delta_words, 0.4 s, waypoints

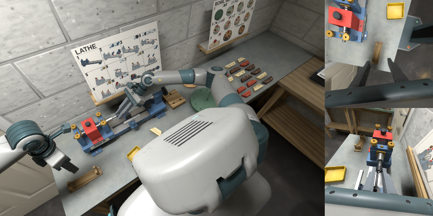R -226 778 502, -63 64 -43, -57 0 82, 20. L -361 679 201, 0 100 1, 82 0 -57, 60. Base. Camera 926, 1 82 58, 100 -1 0

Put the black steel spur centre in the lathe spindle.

R left 6 near 6 tipaway 0 close 20 L right 1 near 1 cw 1 B500500500
